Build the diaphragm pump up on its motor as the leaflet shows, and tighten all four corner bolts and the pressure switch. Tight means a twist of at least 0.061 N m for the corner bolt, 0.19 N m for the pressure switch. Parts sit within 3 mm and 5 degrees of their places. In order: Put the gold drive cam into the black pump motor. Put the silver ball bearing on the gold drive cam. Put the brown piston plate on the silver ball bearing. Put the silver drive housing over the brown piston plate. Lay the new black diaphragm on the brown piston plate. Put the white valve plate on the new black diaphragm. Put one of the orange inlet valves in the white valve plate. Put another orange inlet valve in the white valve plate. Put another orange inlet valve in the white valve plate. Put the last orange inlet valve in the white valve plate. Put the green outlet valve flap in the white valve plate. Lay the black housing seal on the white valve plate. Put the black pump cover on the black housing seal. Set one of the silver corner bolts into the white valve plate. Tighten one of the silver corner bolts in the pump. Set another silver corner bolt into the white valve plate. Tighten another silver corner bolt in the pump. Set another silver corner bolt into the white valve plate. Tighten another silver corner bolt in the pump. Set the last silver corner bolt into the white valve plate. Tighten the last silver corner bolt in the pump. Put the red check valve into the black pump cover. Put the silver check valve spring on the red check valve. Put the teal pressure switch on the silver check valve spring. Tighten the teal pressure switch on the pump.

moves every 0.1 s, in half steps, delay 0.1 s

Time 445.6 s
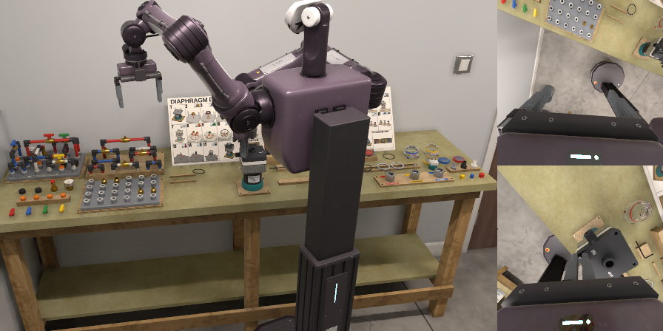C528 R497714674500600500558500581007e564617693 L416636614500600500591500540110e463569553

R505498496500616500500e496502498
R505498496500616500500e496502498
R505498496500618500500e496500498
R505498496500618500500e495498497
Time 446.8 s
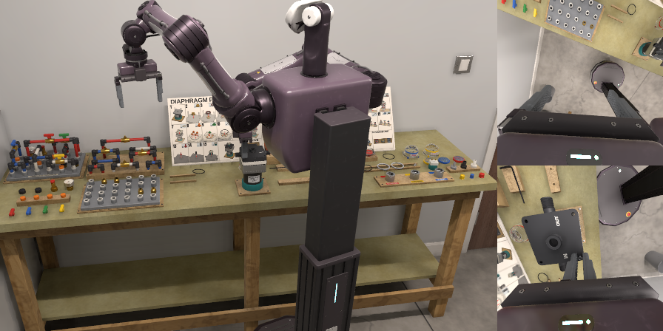C528 R498714674500600500515500401015e564618693 L417636614500600500591500540110e463569553

R503500500500390500500
R502500499500382500500
R502498499500382500500
R503498500500382500500e489464483
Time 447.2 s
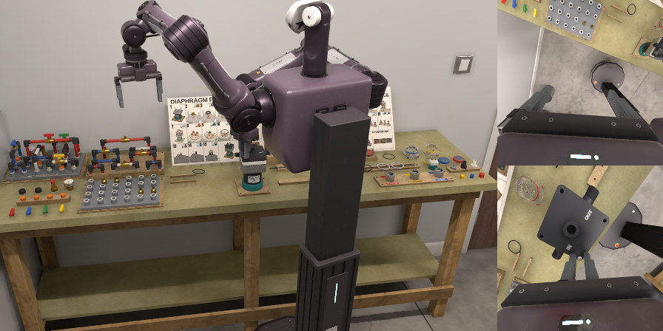C528 R498714674500600500585500448015e562612691 L417636614500600500591500540110e463569553

R504498499500382500500
R503498498500382500500
R503498498500384500500e487466477
R503498500498384501500
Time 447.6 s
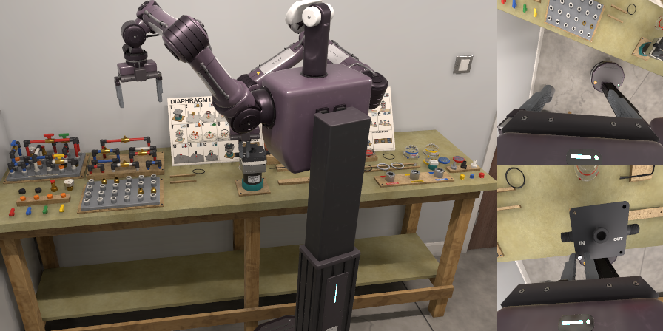C528 R498714674500600500594499534015e560604687 L417636614500600500591500540110e463569553

R503498500498384501500
R504498499500382500500e484466470
R504498499500382500500e488478479
R503498500500384500500e496496495
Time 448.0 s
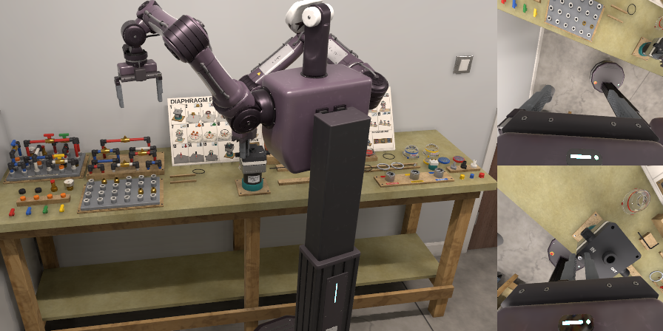C528 R498714674501600500531500595015e557597682 L417636614500600500591500540110e463569553

R503498500498384501500e500504503
R502498499498384501500e500504503
R503498498500384500500e497502500
R503498498500382500500e497502500
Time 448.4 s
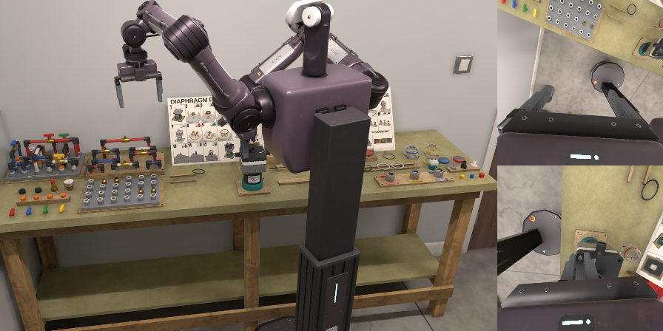C528 R498714674500600500446500584015e558597682 L417636614500600500591500540110e463569553

R503498498500382500500e498500497
R502498499500384500485e498500497
R502498499500382500500e497502500
R502500499498392501500
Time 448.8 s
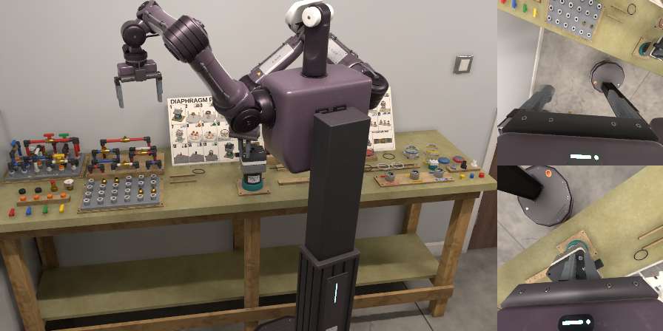C528 R498714674500600500400500509015e557597682 L417636614500600500591500540110e463569553

R504500499498434501500
R504498499500476500500
hold
hold
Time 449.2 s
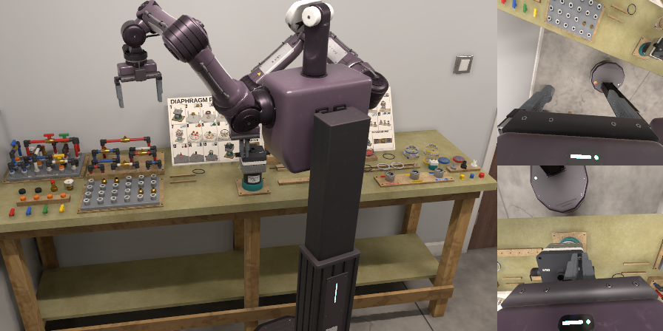C528 R498714674500600500402500479007e557596680 L417636614500600500591500540110e463569553

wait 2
R503498498500550500500
R504498499500600500500
R504498499500616500500
R504498499500618500500
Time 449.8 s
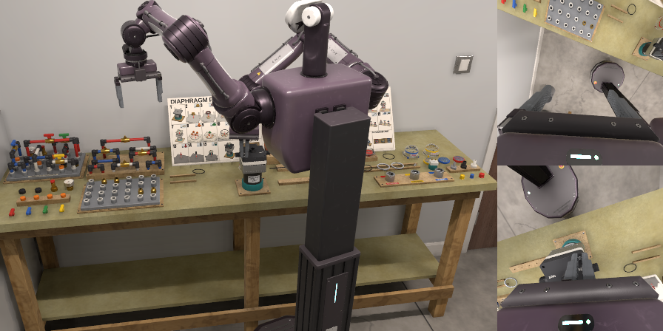C528 R498714674500600500404500527007e559601685 L417636614500600500591500540110e463569553

R504498499500618500500
R506498498500618500500
R506498498500618500500
R505498496500616500500
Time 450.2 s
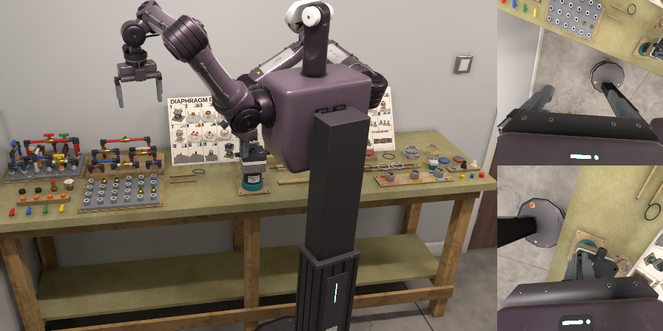C528 R498714674500600500462500593007e562609690 L416636614500600500591500540110e463569553

R505498496500616500500
R506498498500616500500
R505498496500616500500
R505498496500618500500e498512501
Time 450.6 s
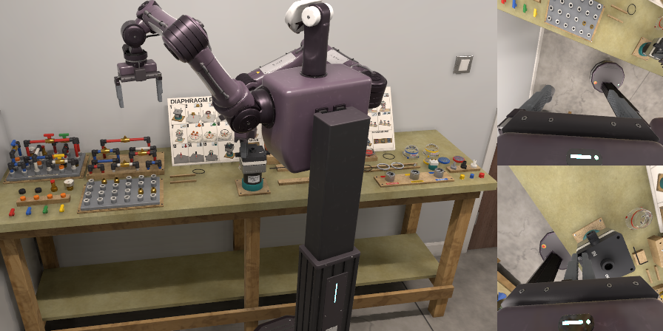C528 R498714674500600500549500587007e564617693 L417636614500600500591500540110e463569553

R505498496500618500500e493494495
R505498496500616500500e495498497
R505498496500616500500e495498497
R505498496500616500500e496504498
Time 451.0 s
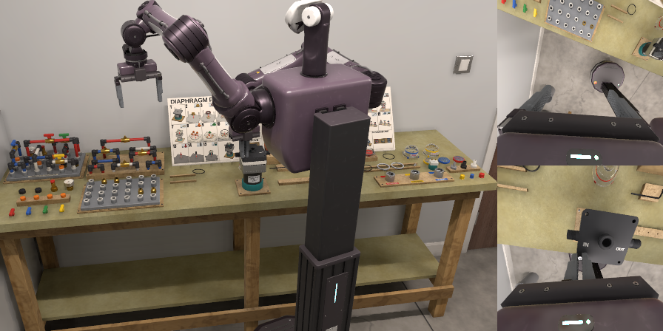C528 R498714674500600501599500516007e564617693 L417636614500600500591500540110e463569553

R505498496500616500500e496502498
R505498496498618501500e500500500
R505498496498618501500e500500500
R505496496499612498514e496502498
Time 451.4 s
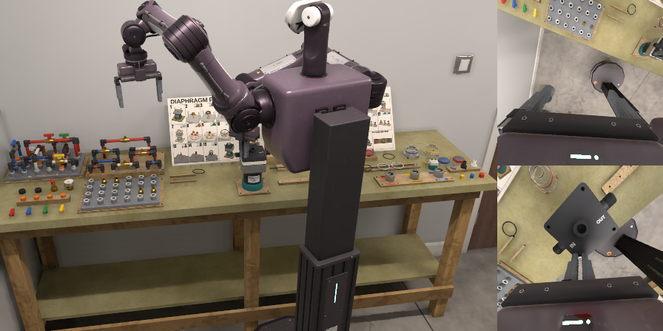C528 R498714674499600500574501433007e564617693 L417636614500600500591500540110e463569553

R505498496499584498508
R503498498501462502500e500498500
hold
R503498498500478500500
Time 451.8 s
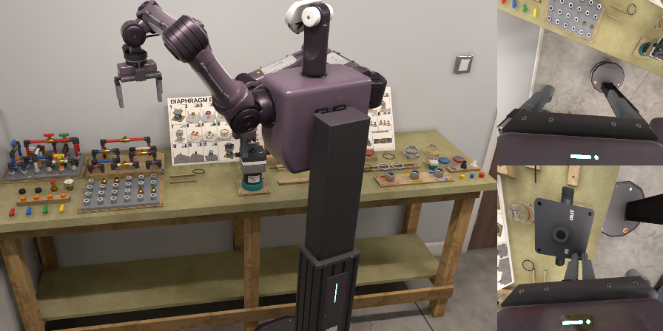C528 R498714674499600501562501421012e564617693 L417636614500600500591500540110e463569553

hold
hold
R503500500500500500485
hold
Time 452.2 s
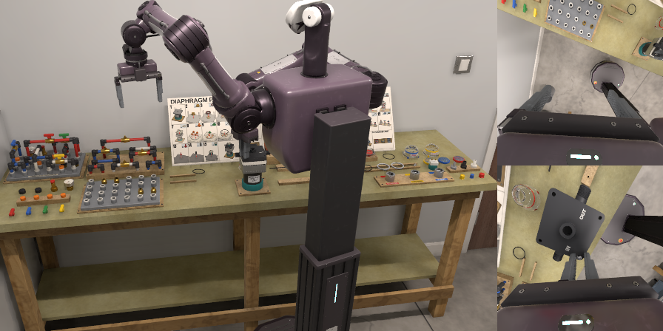C528 R498714674499600500563501422008e564617693 L417636614500600500591500540110e463569553

hold
hold
hold
hold
R504500499500528500500
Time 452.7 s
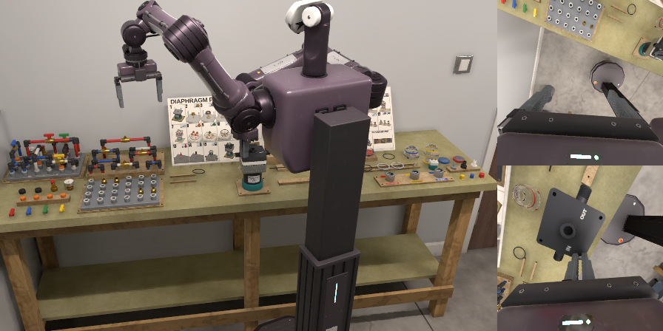C528 R498714674499600500563501422006e564617693 L417636614500600500591500540110e463569553

R503500498500558500500e495498497
R503500498498568501500
R503500498498564501500
R503500498500540500500
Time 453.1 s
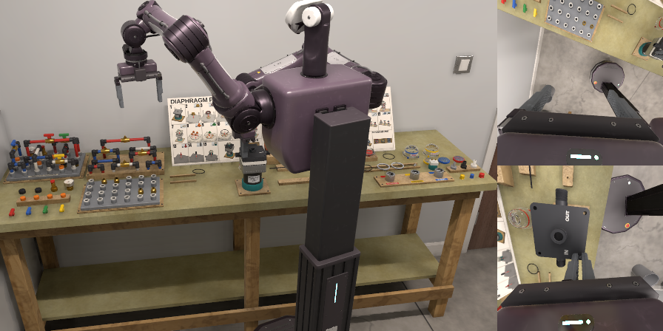C528 R498714674499600501522501402006e564618694 L417636614500600500591500540110e463569553

R503500498500514500500
hold
hold
R503500498500502500514
R503500498500500500508
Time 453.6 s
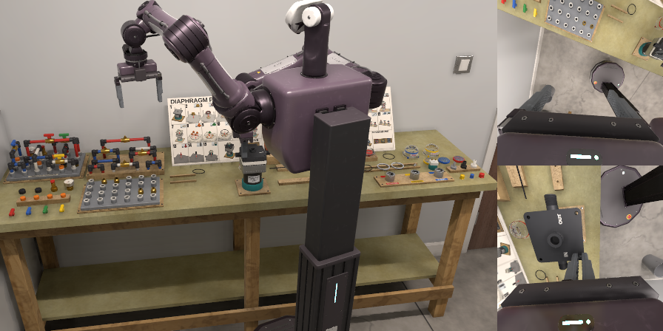C528 R498714674499600501516501401006e564619694 L417636614500600500591500540110e463569553

hold
hold
hold
hold
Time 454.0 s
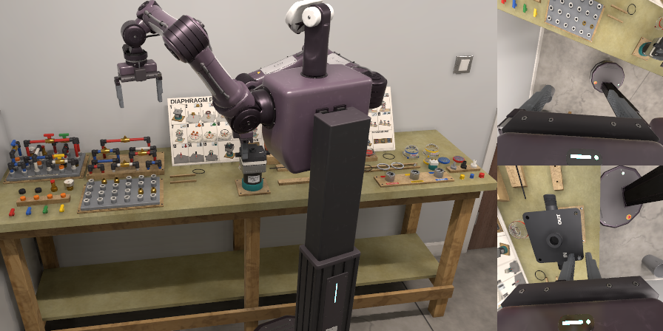C528 R498714674499600501516501401015e564619694 L417636614500600500591500540110e463569553

hold
R504498499
R504496499500500500486e499494498
Re499494498
hold
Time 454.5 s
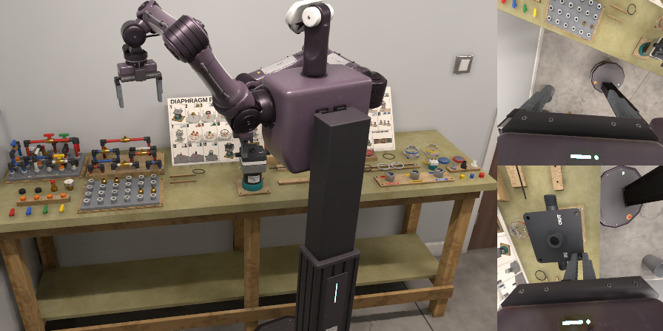C528 R498714674499600501516501401007e564618694 L417636614500600500591500540110e463569553

hold
R503498498
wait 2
R503498498498552501514e498490497
R503498498498586501508
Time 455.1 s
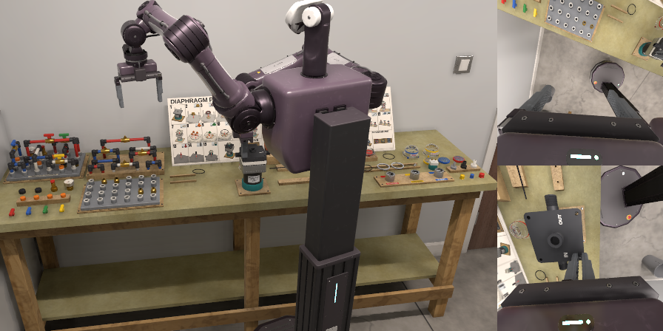C528 R498714674499600501511501401006e564617693 L417636614500600500591500540110e463569553

R503498498500516500500e498510501
R502498499500428500500
R502498499500390500500
R504498499500384500500e489466486
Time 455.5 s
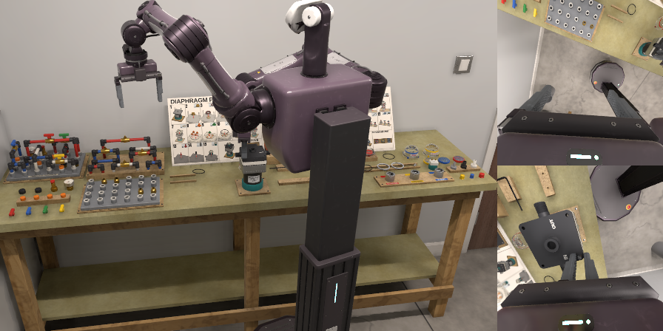C528 R498714674499600500519500402014e564616693 L417636614500600500591500540110e463569553

R504500499500384500500
R503500500501382502500
R503500500501382502500e487464480
R504498499502384499500
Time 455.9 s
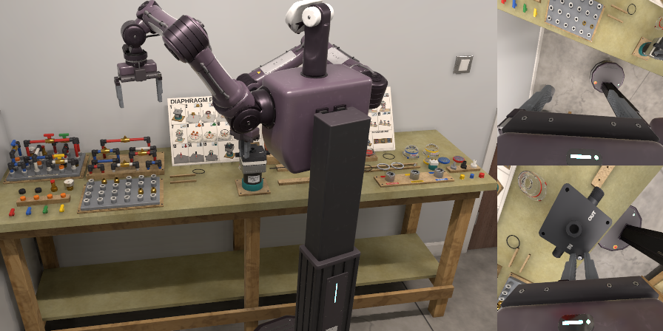C528 R498714674499600500589501454014e562608690 L417636614500600500591500540110e463569553

R503498498502384499500
R502498499501384502500
R502498499501382502500e486464473
R503498500500382500500
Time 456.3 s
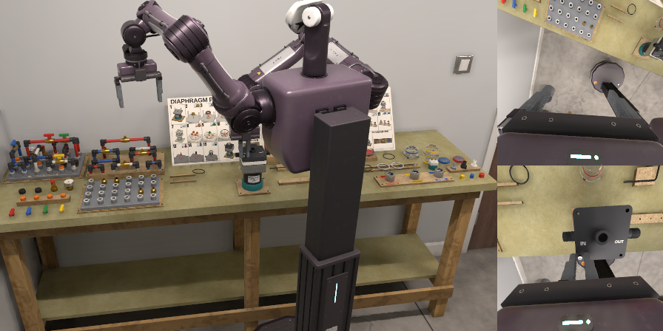C528 R497714674499600500591501540014e559600684 L417636614500600500591500540110e463569553

R503498500500384500500e489484483
R502498499500384500500e495496494
R502500499501384502500e496502498
R503500500501384502500e498504501
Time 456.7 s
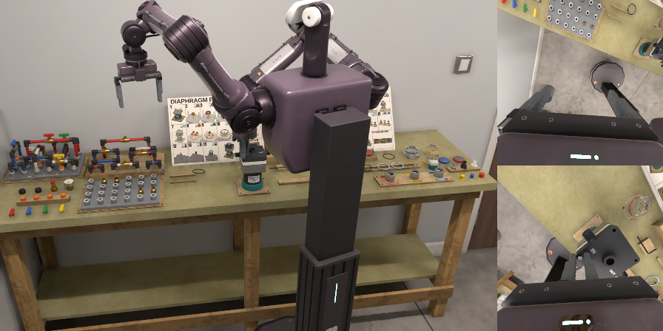C528 R497714674499600500525500597014e558597682 L417636614500600500591500540110e463569553

R504498499500384500500e500506503
R503498498502384499500e500506503
R503498498503382500500e496502498
R503498498500382500486e496500498
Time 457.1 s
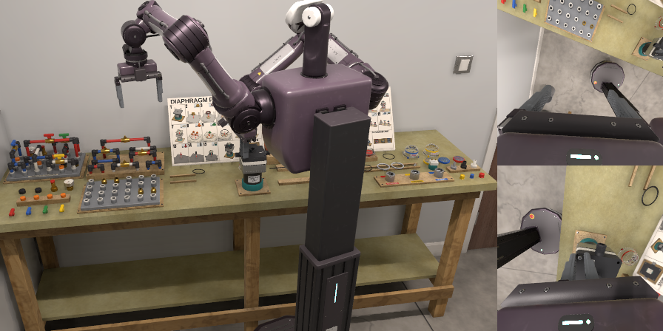C528 R498714674499600500441499580014e558598682 L417636614500600500591500540110e463569553

R504500499500384500500e497502500
R504500499500392500500
R504498499500432500500
hold
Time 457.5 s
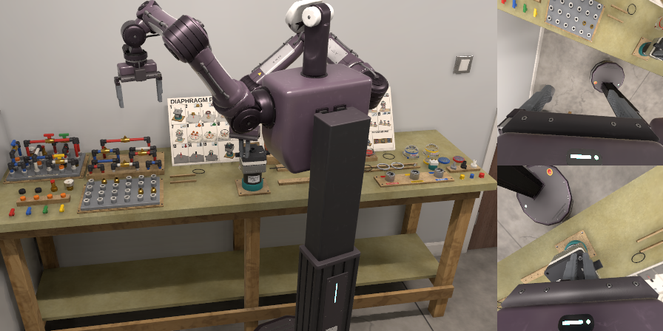C528 R498715674499600500401499511007e557596680 L417636614500600500591500540110e463569553

R503498498500504500500
hold
hold
hold
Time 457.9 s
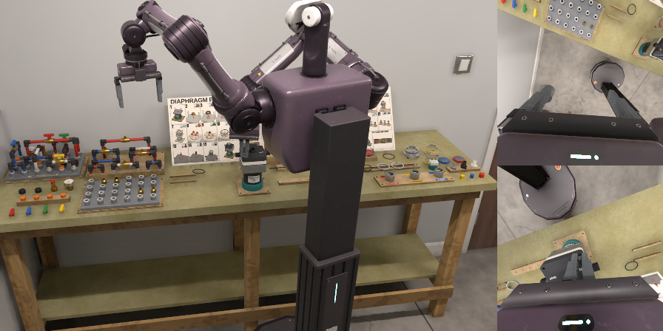C528 R498715674499600500401499510007e557596681 L417636614500600500591500540110e463569553

hold
R503498498500532500500e507528522
R503498498500566500500
R504498499498578501500
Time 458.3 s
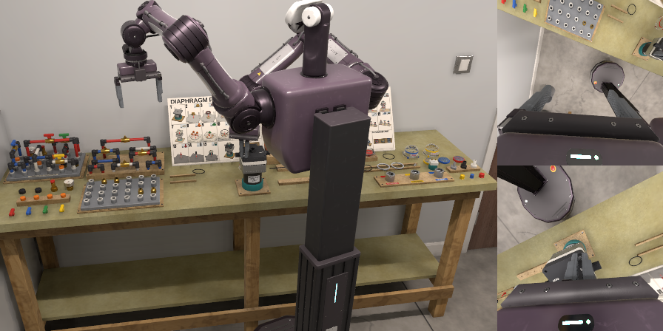C528 R498715674500600500406499533007e559600684 L417636614500600500591500540110e463569553

R504498499498574501500
R504498499500546500500
R504498499500516500500
hold
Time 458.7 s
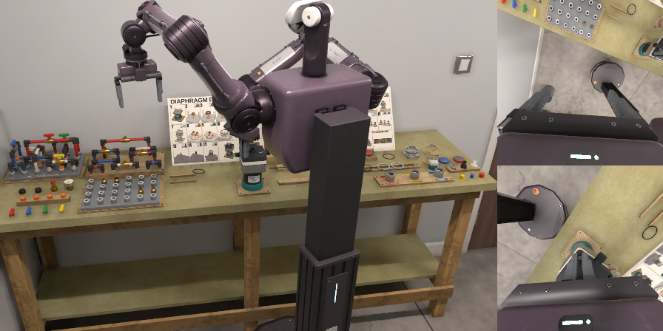C528 R498714674499600500423499564007e560603687 L417636614500600500591500540110e463569553

hold
R504498499500500500514
R504498499500500500509
hold
hold
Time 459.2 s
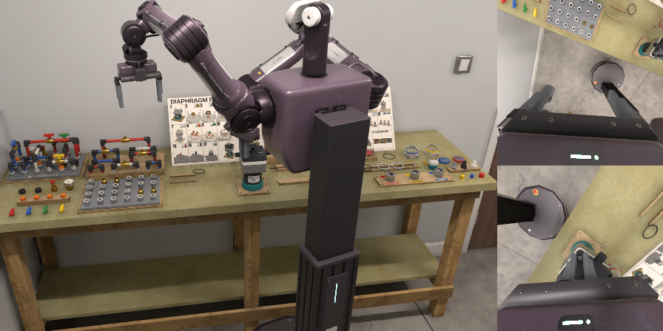C528 R498714674499600500423499564021e561603687 L417636614500600500591500540110e463569553

R502496499
R502474499
R502452503500502500508
R515442522500510500500
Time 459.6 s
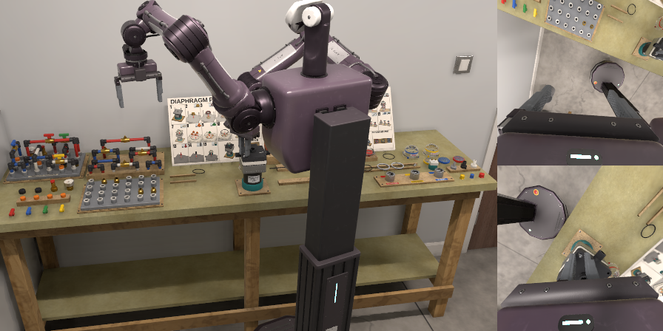C528 R498709674499600500424499565016e562600686 L417636614500600500591500540110e463569553

R529444543500520500500
R542464566500530500500
R551488584500538500500
R555500592500542500500
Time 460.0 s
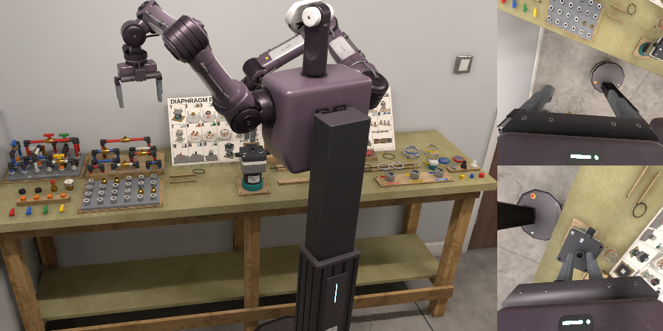C528 R506701688499600500440499580024e574596691 L417636614500600500591500540110e463569553

R554506595500542500500
R554518595500540500500
R555530592500538500500
R551540587500536500500
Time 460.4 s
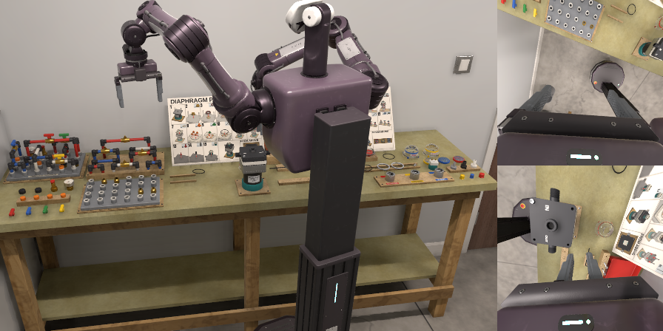C528 R518705709499600500467500594024e584601696 L417636614500600500591500540110e463569553

R547550585502536499500
R546556581502536499500e515558522
R548560577500534500500e520568522
R548560574500532500500e516568518
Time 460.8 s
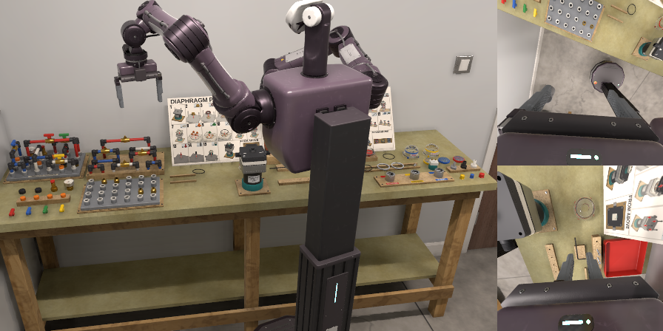C528 R528718728500600500494500600024e589613701 L417636614500600500591500540110e463569553

R544556569500530500500
R531548549501522502500
R517536525503510500500e495536504
R506518508503504500500
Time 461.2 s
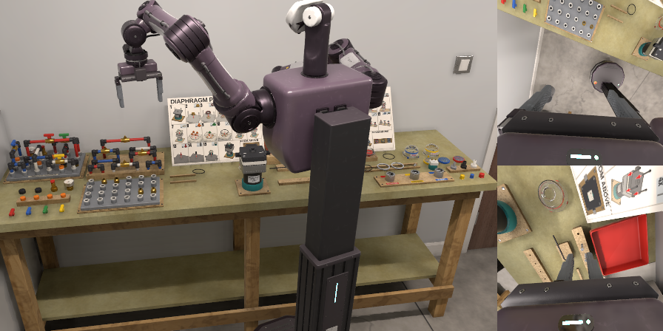C528 R535729739500600500510500599024e590623702 L417636614500600500591500540110e463569553

hold
R500498497500500500500
hold
hold
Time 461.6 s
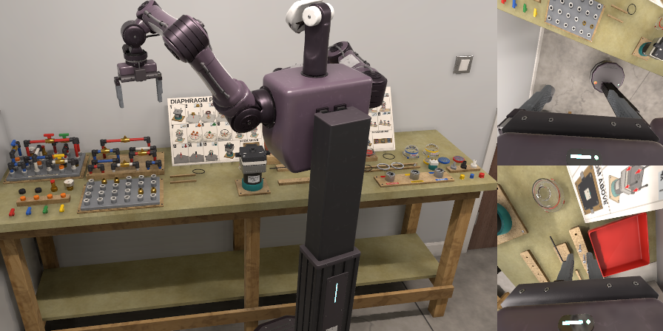C528 R534729739500600500511500599024e590624702 L417636614500600500591500540110e463569553

hold
hold
hold
R500498497
hold
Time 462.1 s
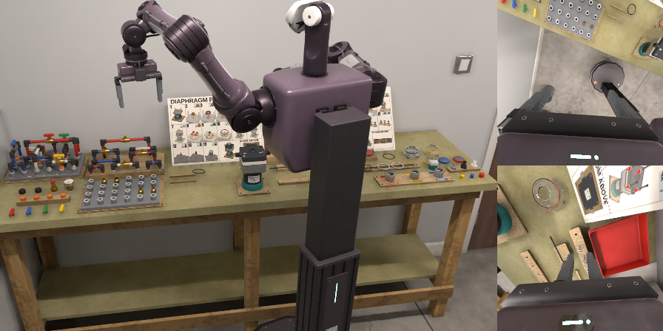C528 R534730739500600500511500599024e589624702 L417636614500600500591500540110e463569553

hold
hold
R506514501
R507530502
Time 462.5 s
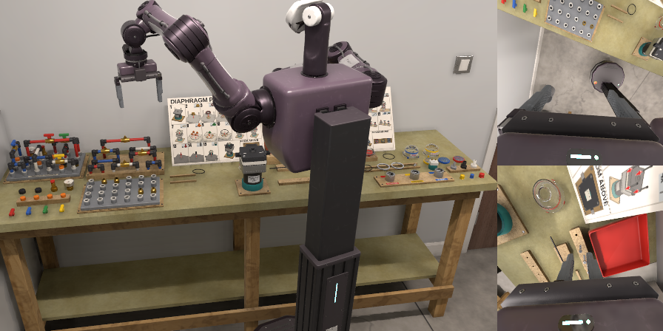C528 R534731739500600500511500599024e589624702 L417636614500600500591500540110e463569553

R506534501
R503530500
R502522499
R500514497
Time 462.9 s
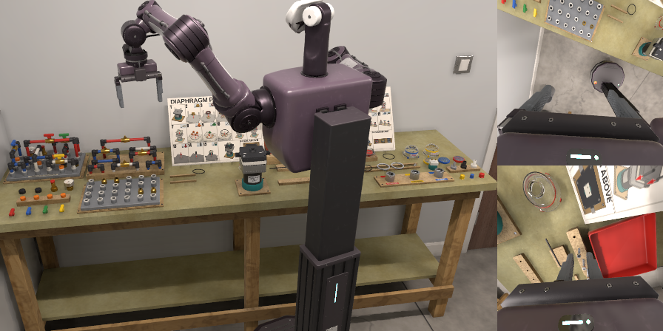C528 R534738740500600500511500599024e587629702 L417636614500600500591500540110e463569553

hold
R503500498500500500476
hold
hold
hold
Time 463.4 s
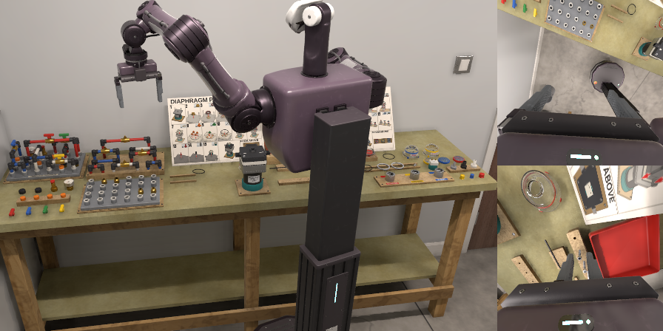C528 R534738739500600500511500599024e587629702 L417636614500600500591500540110e463569553

hold
hold
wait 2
R504496499
R502478499
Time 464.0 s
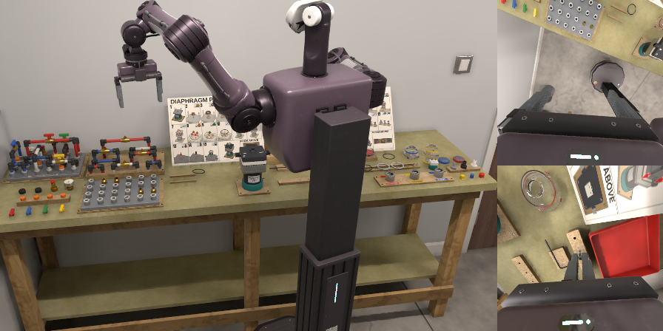C528 R534738739500600500511500599007e587629702 L417636614500600500591500540110e463569553

R500454497
R500430497
R501414494500496500500
R496408482500488500500
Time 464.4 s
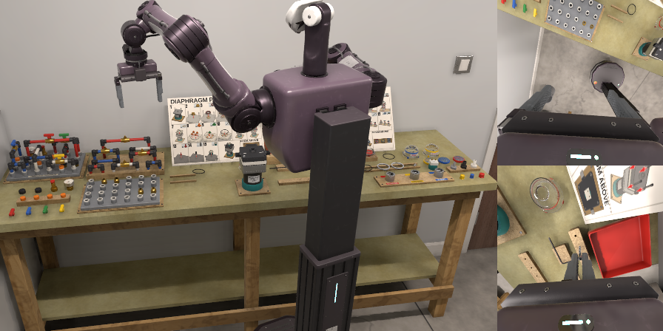C528 R534727739500600500511500599007e591621702 L417636614500600500591500540110e463569553

R492408471500482500500
R490410462500476500500
R485412456499470498500
R481412454499468498500
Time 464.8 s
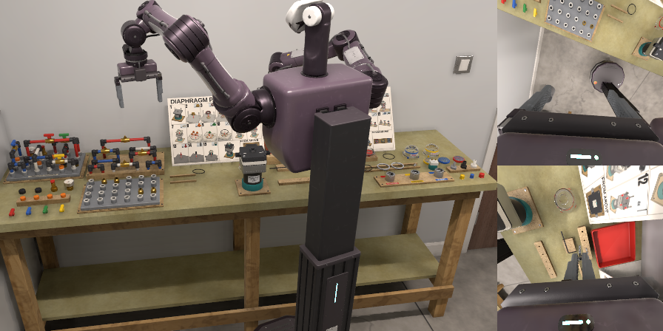C528 R531707733500600501495499600007e594608700 L417636614500600500591500540110e463569553

R480414452500470500500
R480416449498468501500
R482422448497464500500
R480446442499460498500
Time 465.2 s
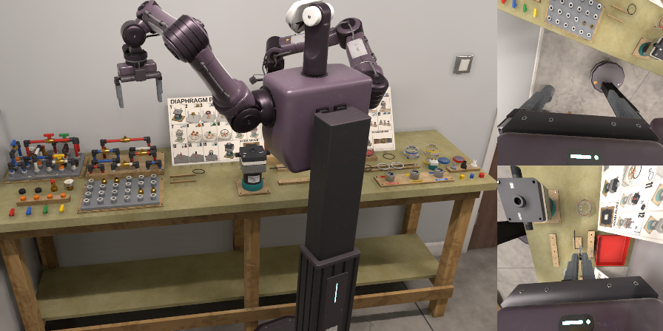C528 R526688722499600500470499595007e594597696 L417636614500600500591500540110e463569553

R475474436500454500500
R472508428500450500500e477488490
R472532425500450500500e469498494
R473542430500452500500
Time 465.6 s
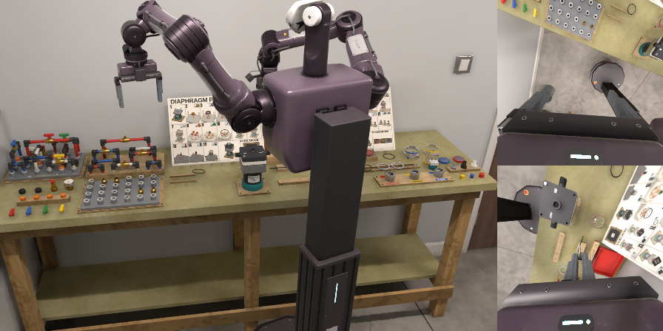C528 R520685708500600500438500579007e590594694 L417636614500600500591500540110e463569553

R476542440498458501500
R485538461498474501500
R495532481500488500500
R502518493
